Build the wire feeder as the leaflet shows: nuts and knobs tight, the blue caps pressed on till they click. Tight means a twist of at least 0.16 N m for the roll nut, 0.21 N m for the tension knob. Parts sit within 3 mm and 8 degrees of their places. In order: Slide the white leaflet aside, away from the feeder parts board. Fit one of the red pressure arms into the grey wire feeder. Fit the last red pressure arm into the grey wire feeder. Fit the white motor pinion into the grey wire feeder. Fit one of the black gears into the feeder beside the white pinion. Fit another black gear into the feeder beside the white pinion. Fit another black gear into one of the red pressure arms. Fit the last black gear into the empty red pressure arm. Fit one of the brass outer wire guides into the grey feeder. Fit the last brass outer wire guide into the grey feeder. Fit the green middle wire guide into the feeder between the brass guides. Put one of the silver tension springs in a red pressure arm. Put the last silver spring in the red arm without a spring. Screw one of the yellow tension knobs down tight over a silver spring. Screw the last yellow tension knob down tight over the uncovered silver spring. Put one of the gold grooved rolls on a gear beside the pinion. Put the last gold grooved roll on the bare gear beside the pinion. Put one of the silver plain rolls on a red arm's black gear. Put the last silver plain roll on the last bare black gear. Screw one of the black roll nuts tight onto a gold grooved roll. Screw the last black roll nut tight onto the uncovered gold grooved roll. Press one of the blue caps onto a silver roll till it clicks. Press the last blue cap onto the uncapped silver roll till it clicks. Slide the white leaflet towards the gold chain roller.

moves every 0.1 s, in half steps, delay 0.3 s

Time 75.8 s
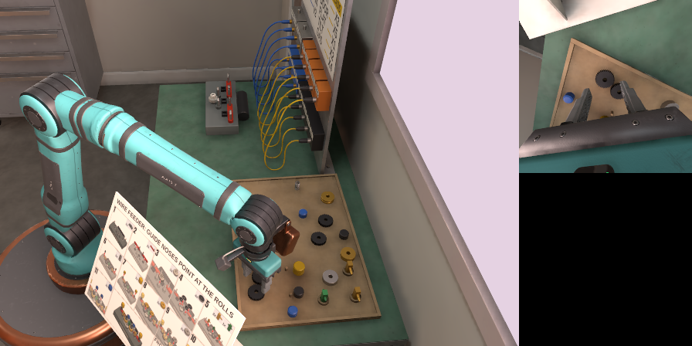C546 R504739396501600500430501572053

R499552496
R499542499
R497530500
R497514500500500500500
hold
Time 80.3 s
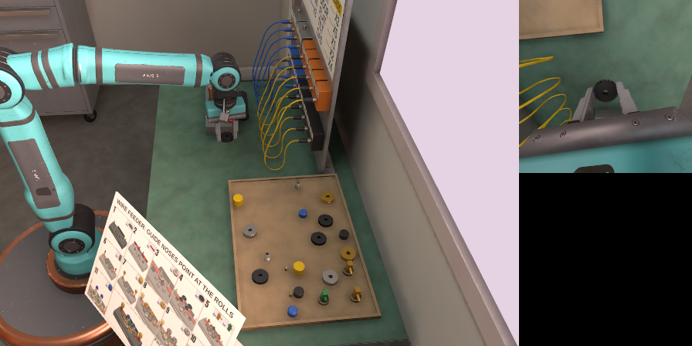C546 R480729518501600499404500472039

R475484632500464500500
R474486632502468501500
R475488628502472501500
R476496617502480501500
R480508600502486501500
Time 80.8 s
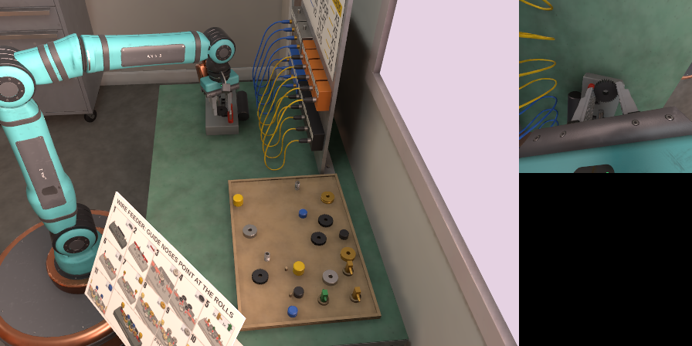C546 R474725547501600499415500447039

R486520568
R492526540
R496520517
hold
hold
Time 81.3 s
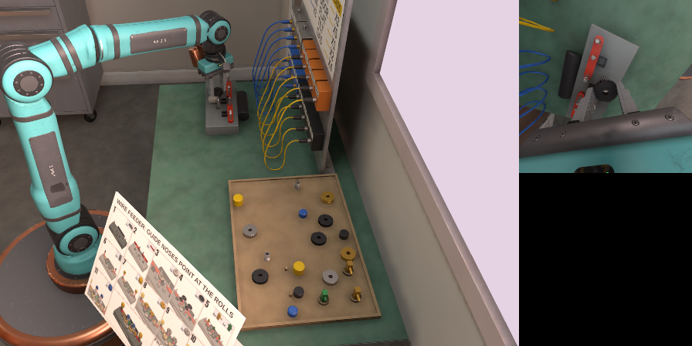C546 R469726571500600499424500435039

hold
hold
hold
R501498496
hold
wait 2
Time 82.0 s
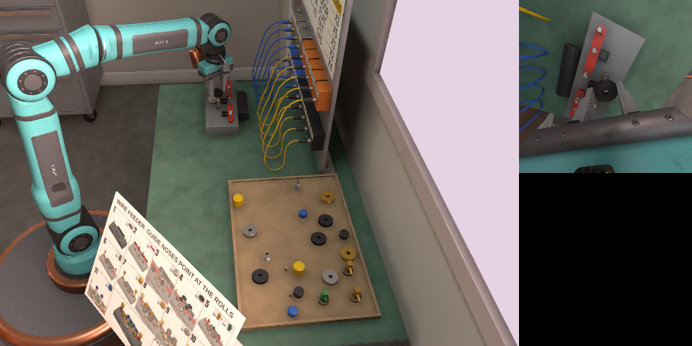C546 R469729573500600500424500435039

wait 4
R501504496
R502512494
R502516494
R498518496
R497522497
R498528499
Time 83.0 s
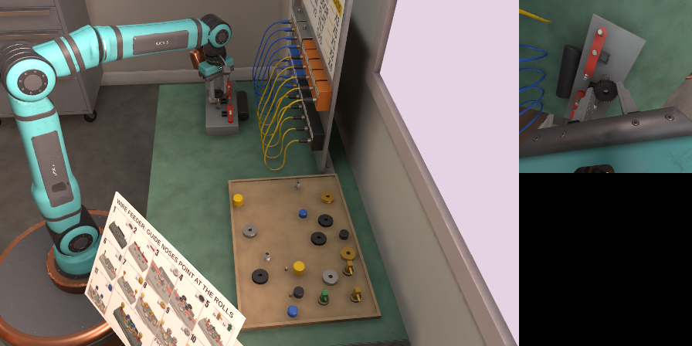C546 R469730573500600500424500435039

R500532500
R498534499
R498528499
R498518499
R498508499
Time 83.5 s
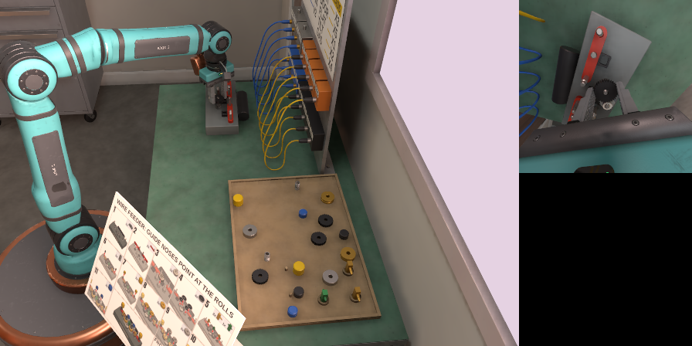C546 R470736572500600500424500435039

hold
hold
hold
R500498497500500500510
R500498497500500500509
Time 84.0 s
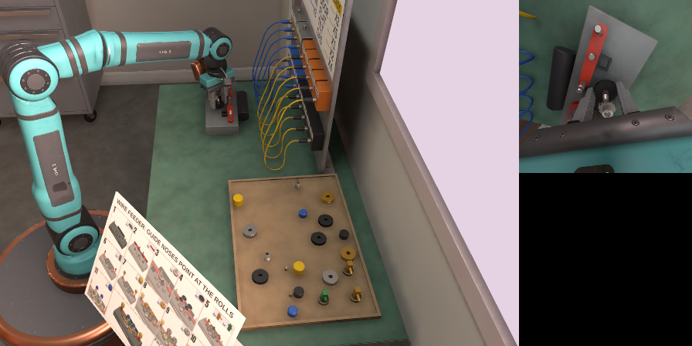C546 R470740572500600500424500435039

hold
R498498499
R498488499
R498470499
R498448493
R500432484
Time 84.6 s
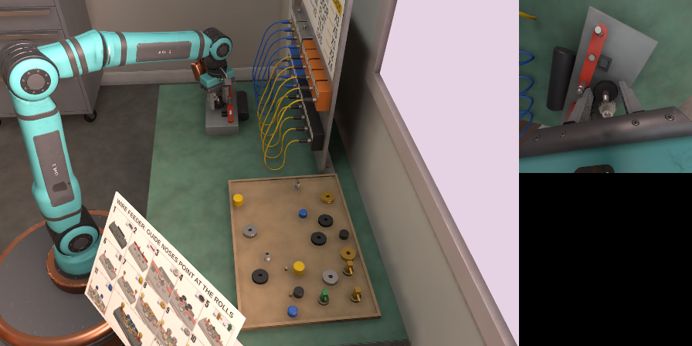C546 R470740572500600500424500435048

R505432460501502498505
R515450424500506500500
R523470392500512500500
R528490372500518500500
R527498366498524499500
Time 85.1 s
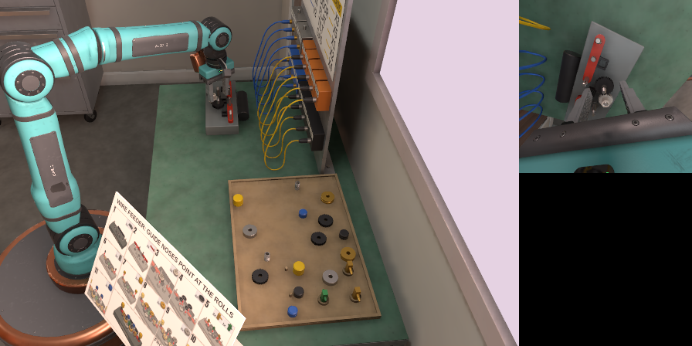C546 R470729568500600500423500436053

R527502363498526499500
R528504364498528499500
R528504362498528499500
R529504362498530499500
R529504362498530499500
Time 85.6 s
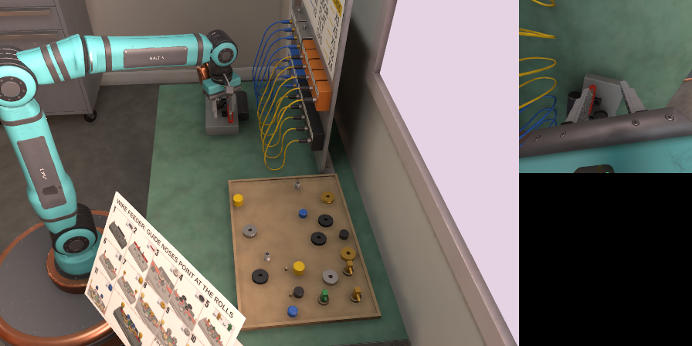C546 R476727541500600500414500448053

R528504363498530499500
R527504364498528499500
R527504363498528499500
R528504362498528499500
R528504363498530499500
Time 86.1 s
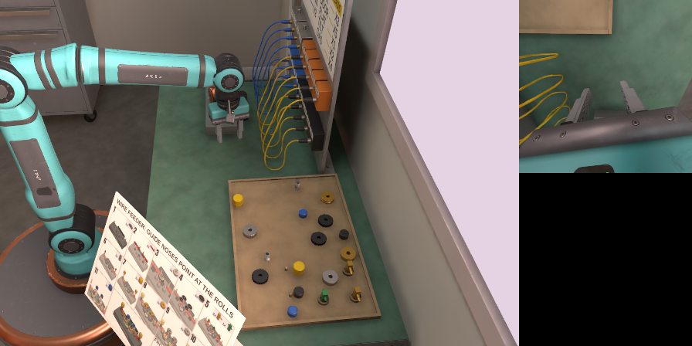C546 R483729511500600501405500468053

R528504363498530500500
R528504363498530500500
R529504365498528500500
R527504364498528500500
R529504363498528500500
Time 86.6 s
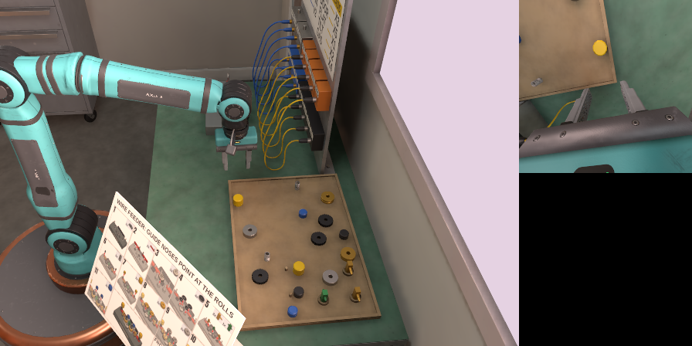C546 R490730481500600501401500490053

R527504364498530500500
R527504364498530500500
R527504365498530500500
R527504363498528498500
R529504362498528498500
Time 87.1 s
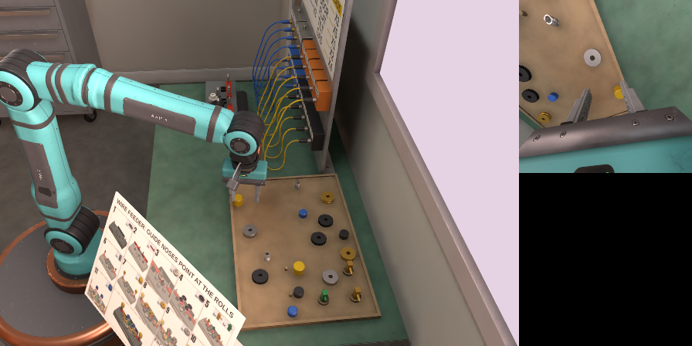C546 R496731451500600501401500512053

R528504364498526499500
R527510372498522501500
R523518388498516501500
R518528413
R511532444
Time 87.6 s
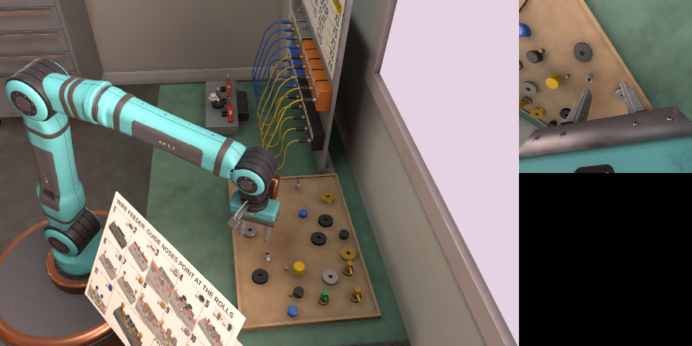C546 R503732421501600501405500532053

R504528473
R500516489
hold
hold
hold
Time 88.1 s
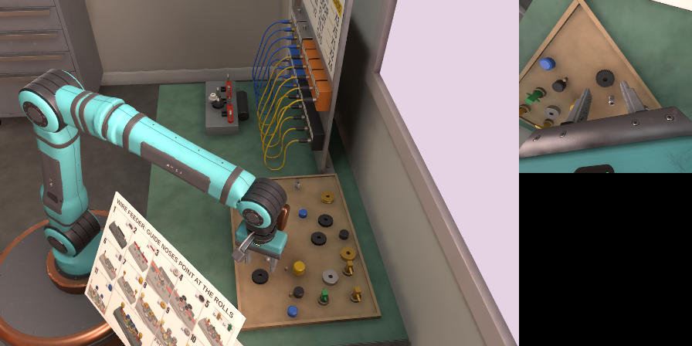C546 R506738406500600500407500537053

hold
hold
R497496503
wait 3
R497518503
R497538503
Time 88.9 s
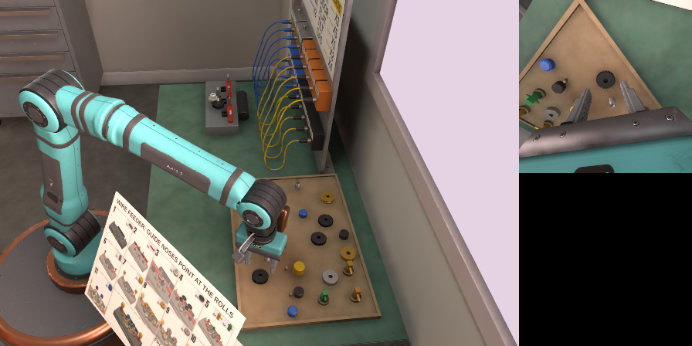C546 R506739406500600500407500537053

R499552503
R499552503
R499542503
R496532501
hold
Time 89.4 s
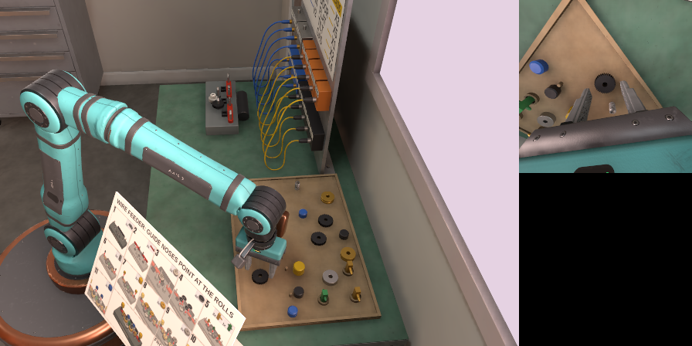C546 R506745407500600500407500537053

hold
R498498501
R498498501500500500460
R498498501500500500460
R498496501500500500460
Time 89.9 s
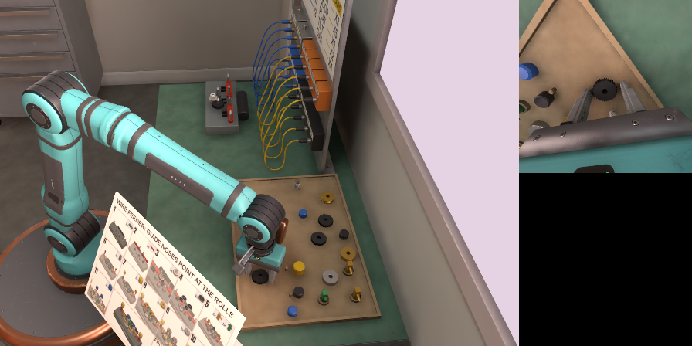C546 R506751407500600500407500537053

R498496501500500500490
R498496501500500500490
R496496501499500498490
hold
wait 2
R498498501
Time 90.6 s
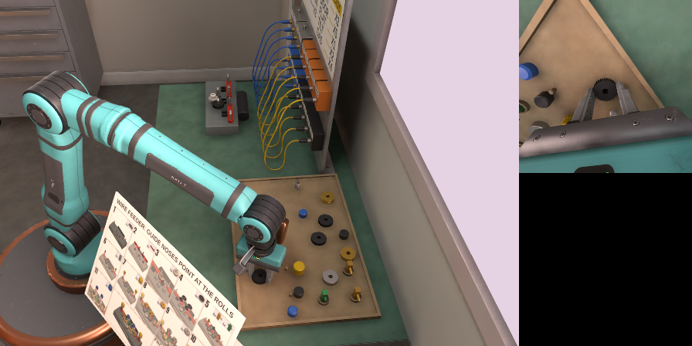C546 R506751407500600500407500537039

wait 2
R498478501
R498458505
R493440526500502500500
R487436553
R480448588
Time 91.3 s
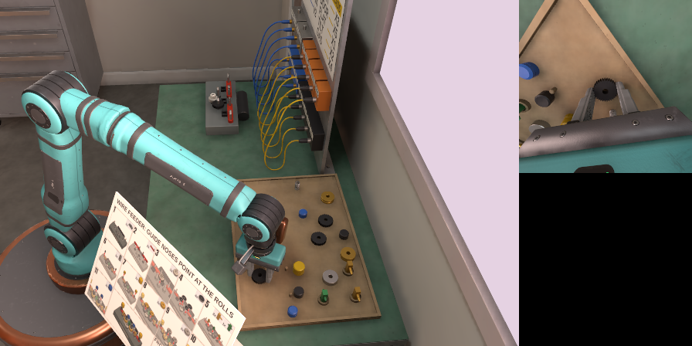C546 R506750407500600500407501537039

R475462612
R471476629501502502500
R470480633503504501500
R469484634502504499500
R468484635502504499500
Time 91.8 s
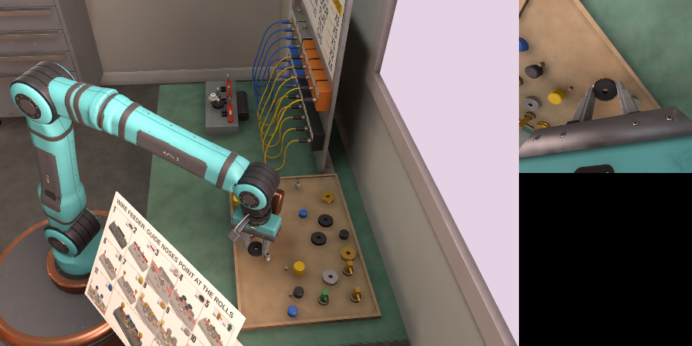C546 R503739423500600499408501538039

R469484635502504499500
R470484635
R471484636502504499500
R471484636502504499500
R469484635502504499500
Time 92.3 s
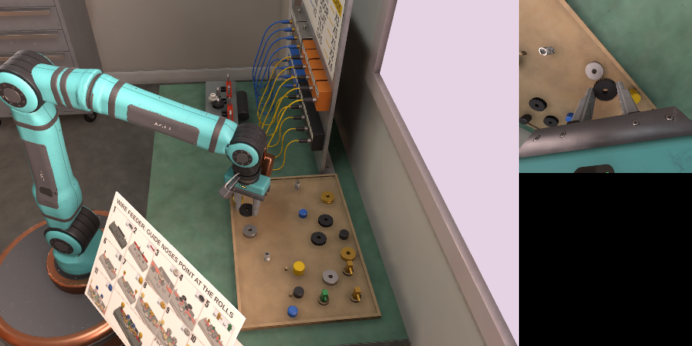C546 R496736452500600499409500541039

R470484635500504500500
R469484636500504500500
R470484636503504501500
R470484635503504501500
R471484635503504501500
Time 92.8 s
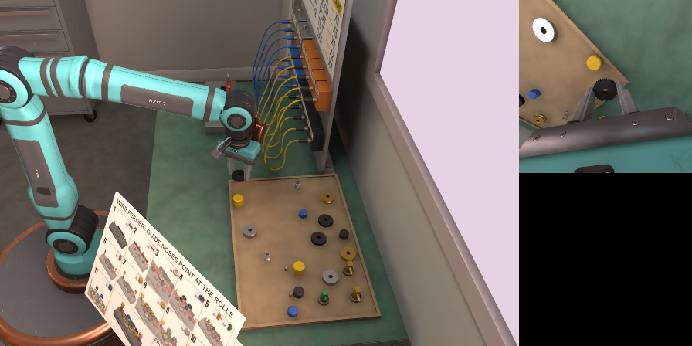C546 R490733482500600499410501544039

R472484635502504499500
R471486636502504499500
R469484636502504499500
R470484636
R471484636503504501500
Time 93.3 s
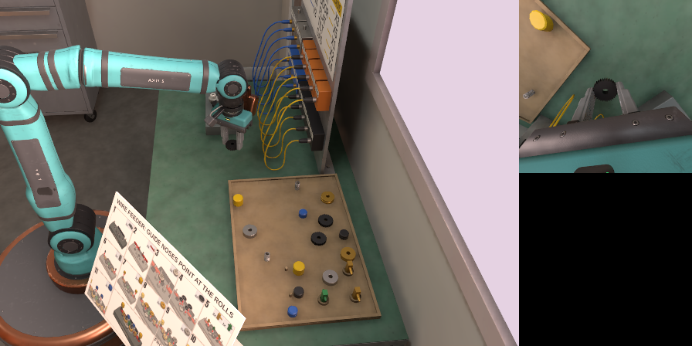C546 R484730511500600499411501546039

R473486635
R471486634503504501500
R472486635502504499500
R471484636500504500500
R472486636501504502500
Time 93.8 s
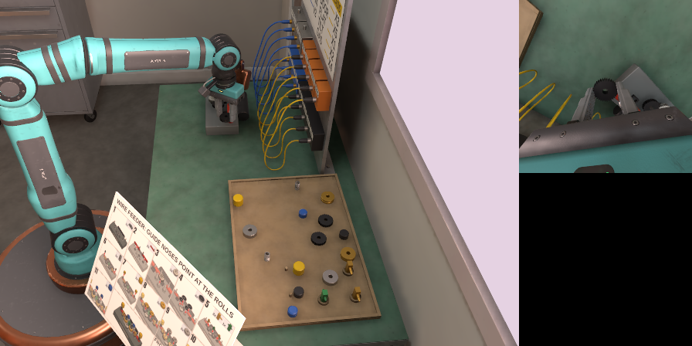C546 R478727541500600499413500549039

R472486634501504502500
R472488630503504501500
R474496620
R479506604
R485520572
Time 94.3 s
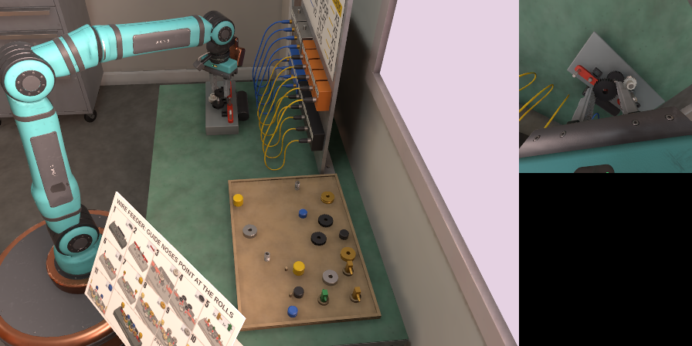C546 R472725571500600499414500551039

R491526543
R497522518
hold
hold
R499496498
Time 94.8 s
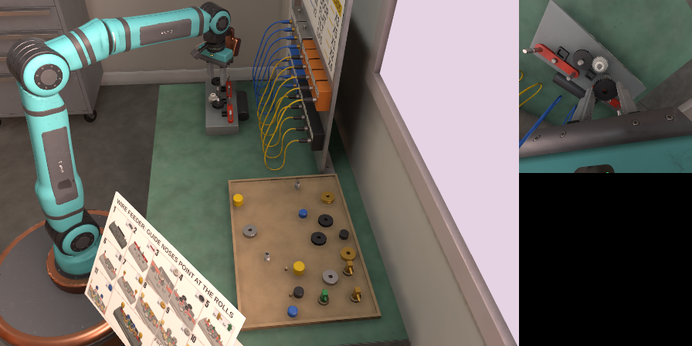C546 R468728589500600500415500552039

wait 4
R500498496
hold
hold
R499496498
hold
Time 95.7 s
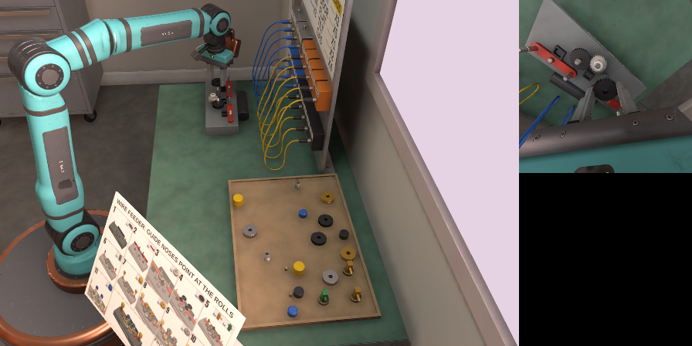C546 R468729589500600500415500552039

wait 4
R499506498
R499512498
R498518497
R498518497
R498522497
R499528498
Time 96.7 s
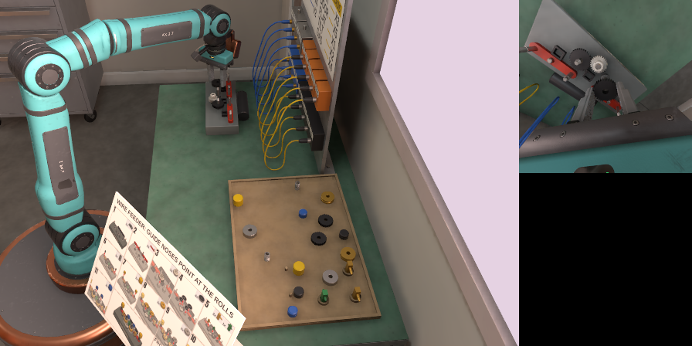C546 R468730589500600500415500552039

R499532498
R499534498
R499528498
R499520498
hold
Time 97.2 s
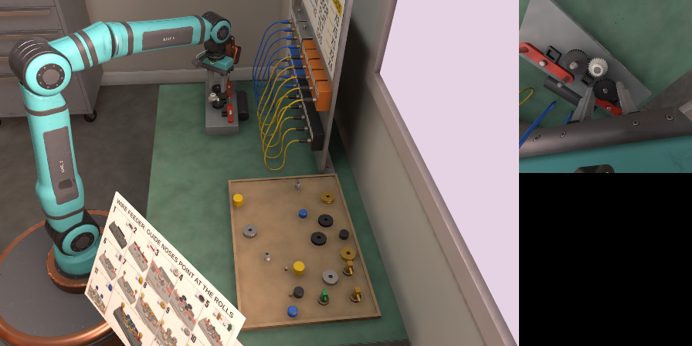C546 R468736589500600500415500552039

hold
hold
hold
R499498498500500500510
R499498498500500500509
hold
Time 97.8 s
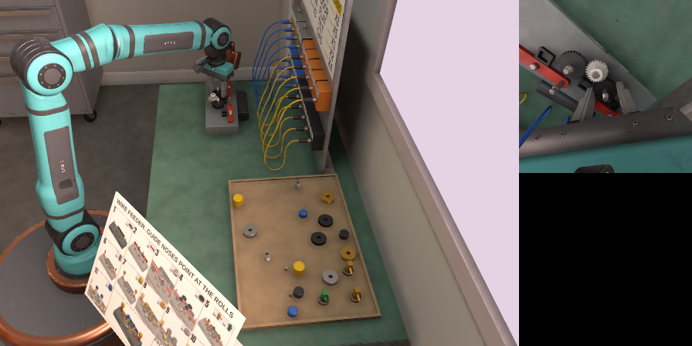C546 R468741589500600500415500552039

hold
R499488498
R499470498
R498452492
R497438483
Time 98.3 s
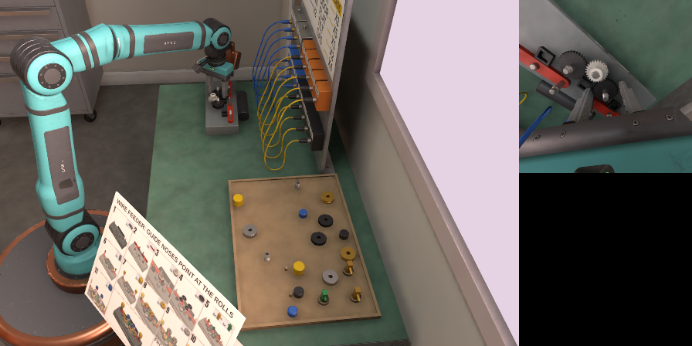C546 R468741589500600500415500552048

R495440456500498500505
R492454421500494500500
R492472390500488500500
R492486372500482500500
R496496367500476500500
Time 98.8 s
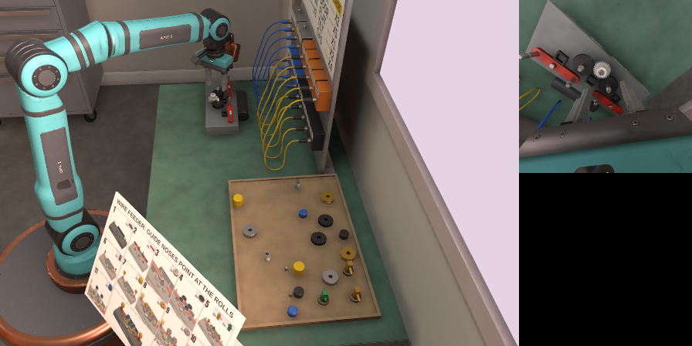C546 R468730585500600500414500551053

R499500365499472498500
R506502364499470498500
R512502365497470499500
R519504367498470501500
R523502369498470501500
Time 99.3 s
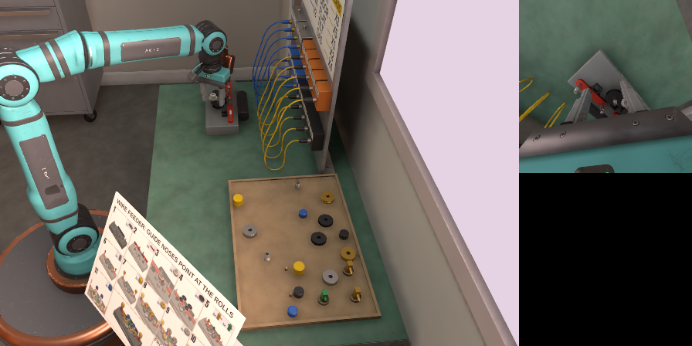C546 R467728557500600501407500537053

R529502370498470501500
R536502369498470498500
R543504373498470498500
R551504375498472500500
R558502379498472500500
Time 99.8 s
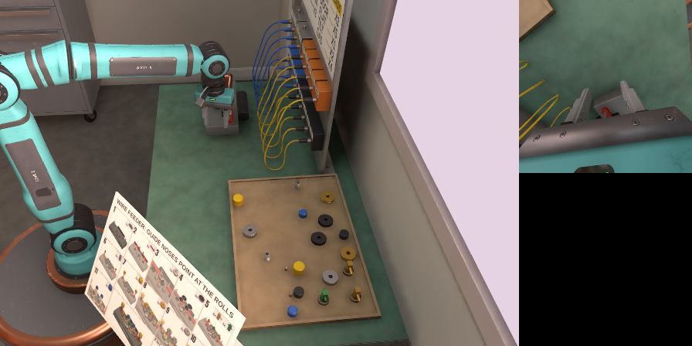C546 R472729528500600501401500515053

R566502381498470500500
R572502386498470498500
R580504390498470498500
R585504396498470500500
R591504400498470500500
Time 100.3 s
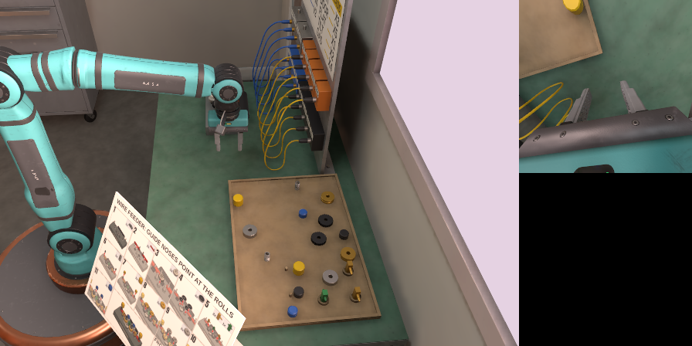C546 R484730502500600501400500492053

R597502407498470500500
R601502411498470500500
R605502418498470499500
R609504423498470499500
R612502428498470499500
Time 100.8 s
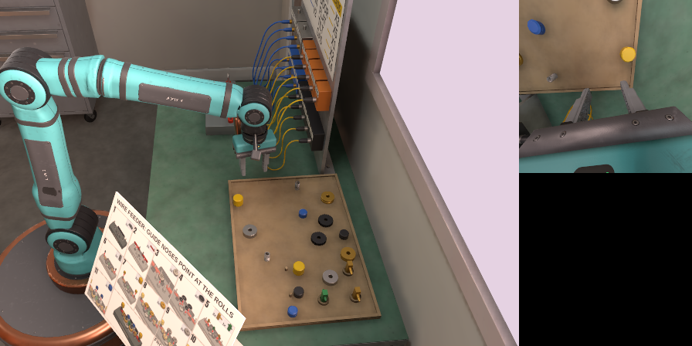C546 R503731479500600501405500470053

R615502433499470497500
R616504438499472497500
R616506444498476499500
R609510450498480499500
R598516458498486499500
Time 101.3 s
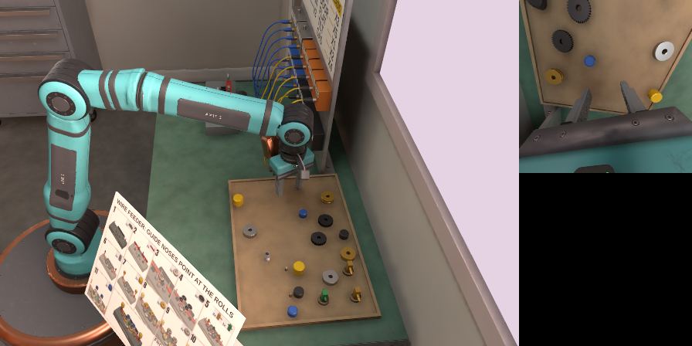C546 R528732463500600501414500449053

R574524469
R548528483498496499500
R524524491
hold
R500502500
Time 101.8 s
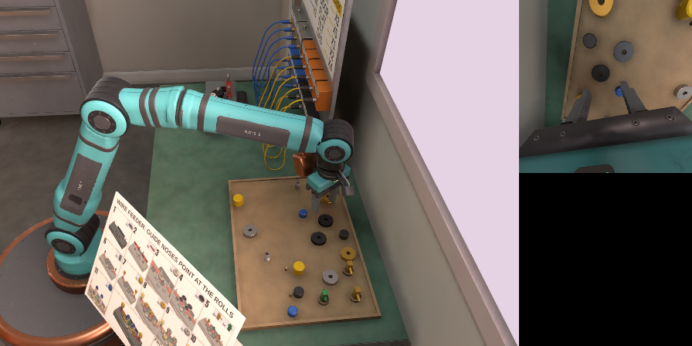C546 R550736453500600500421500439053

hold
R499498502
hold
hold
hold
R496496502
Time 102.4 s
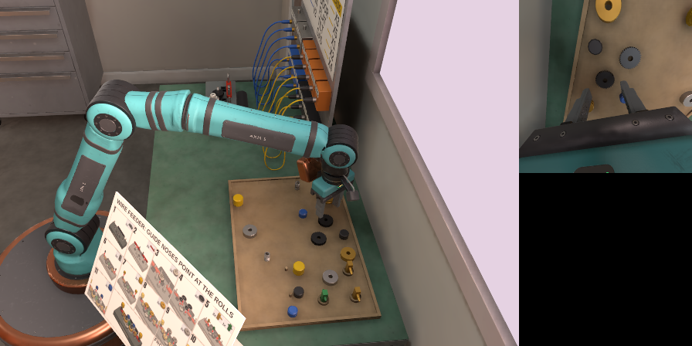C546 R552739452500600500421500438053

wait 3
R498516503
R498536503
R498552503
R496552502
R496542502
R497528500
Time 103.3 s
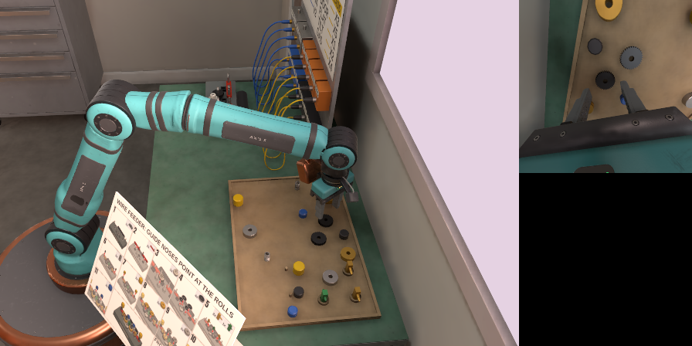C546 R552742453500600500421500438053

R497514500
hold
hold
R499498502
R499498502500500500460
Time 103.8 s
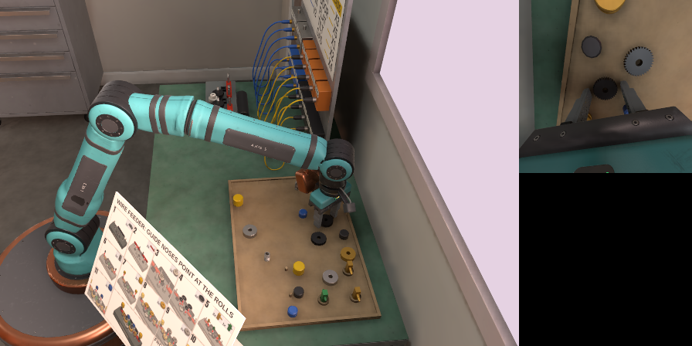C546 R552751453500600500421500438053

R499498502500500500460
R497496500500500500460
hold
hold
hold
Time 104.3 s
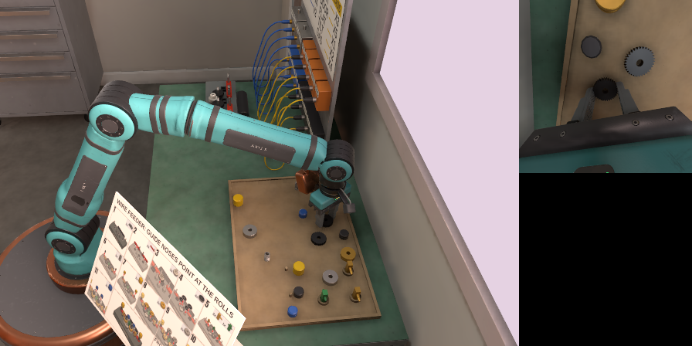C546 R552751453500600500421500438039

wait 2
R497478500
R492460504
R469446511
R440444519501498498500
R407452531501494498500
R387460541500490500500
R379472549500488500500
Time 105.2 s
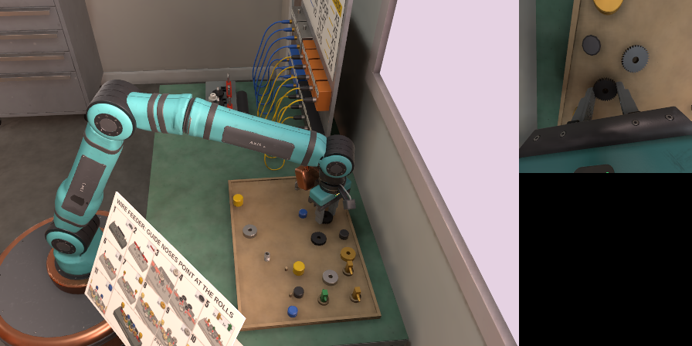C546 R551746453500600500421500438039

R379478555500486500500
R380482560502486501500
R382482566501486501500
R386482574500486503500
R390480580500484500500
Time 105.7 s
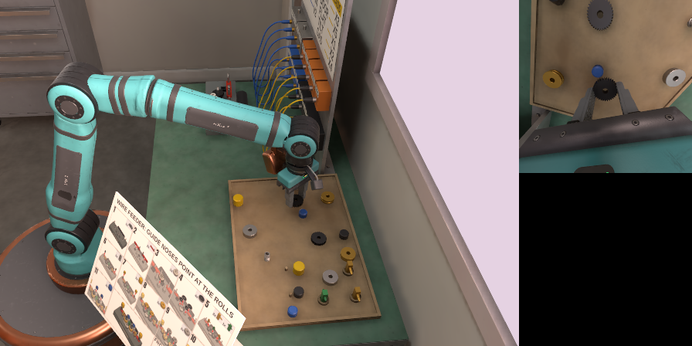C546 R528739462501600500426501433039

R396480588500484500500
R400478590500484500500
R407480597501484502500
R416480605501484502500
R425480611501484502500
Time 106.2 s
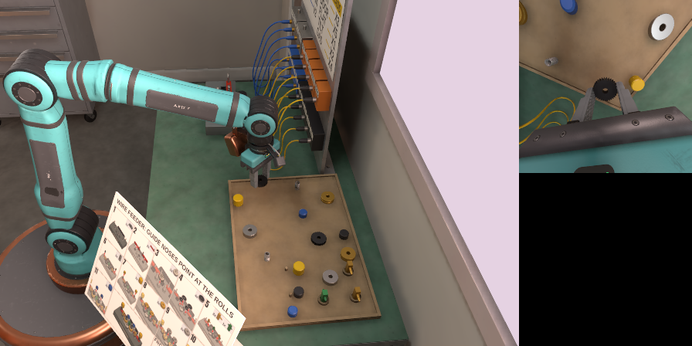C546 R503735478501600500434500425039

R433478616501486502500
R442478621501486502500
R450480624502484499500
R460480629502484499500
R467480632503484501500
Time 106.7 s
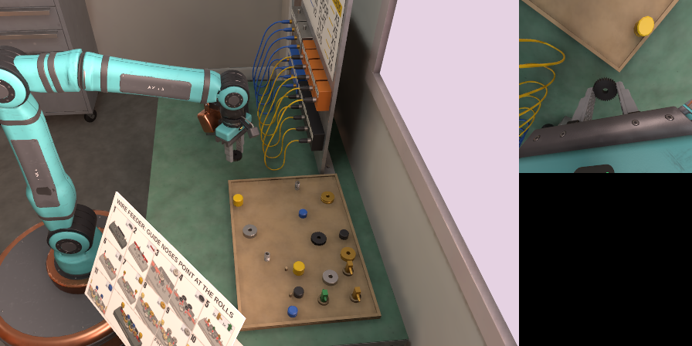C546 R485732501500600500443500418039

R477480634501484502500
R485480634501484502500
R494480634502484499500
R499482634502486499500
R505484634503486501500
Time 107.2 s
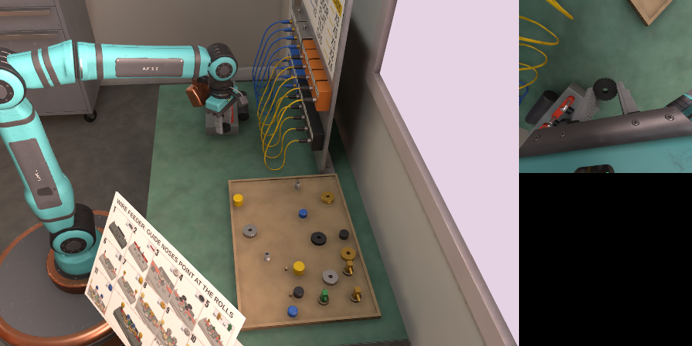C546 R477728529500600499454500411039

R510488633503486501500
R513496620
R515506604502494499500
R512518572
R508524546
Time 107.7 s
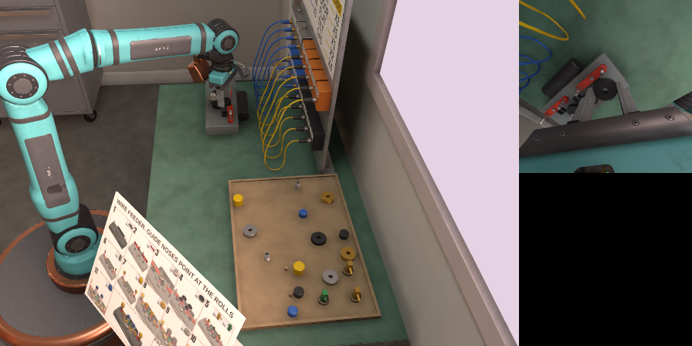C546 R477725558500600500464500407039

R505518519
hold
hold
hold
hold
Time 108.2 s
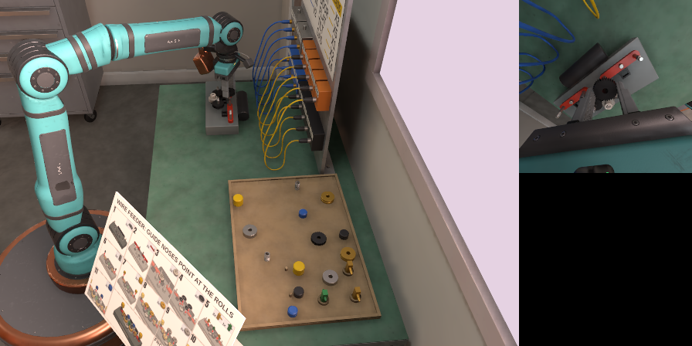C546 R479728574500600500466500406039

hold
R499498498
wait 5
R499506496
R497514497
R497518497
R497518499
R499520498
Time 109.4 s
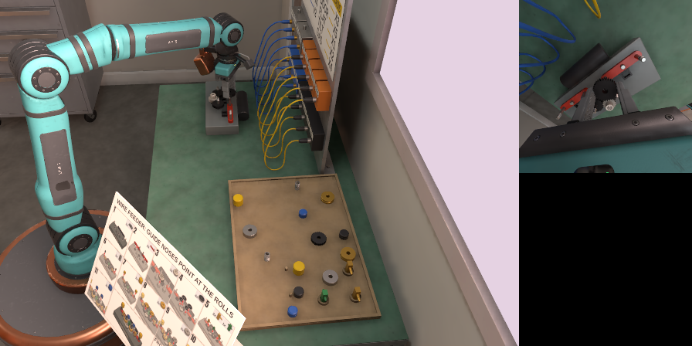C546 R479729574500600500466500406039

R499526498
R499532498
R497534499
R497530499
R497520499
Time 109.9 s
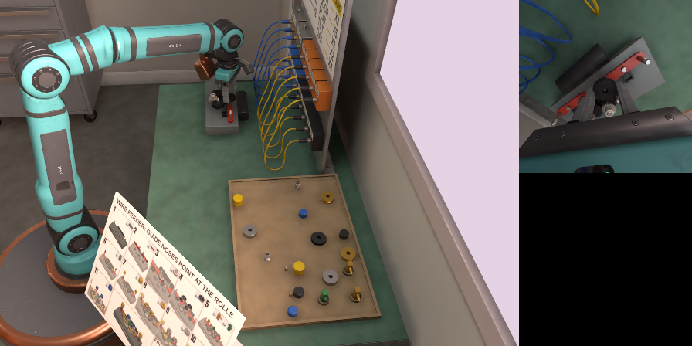C546 R479734574500600500466500406039

hold
R499502498
hold
hold
R499500498500500500510
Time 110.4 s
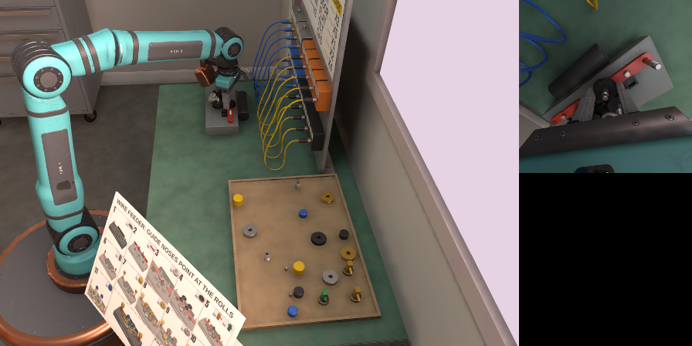C546 R479741574500600500466500406039

R499500498500500500509
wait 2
R497486499
R497470499
R499450496
R498436490
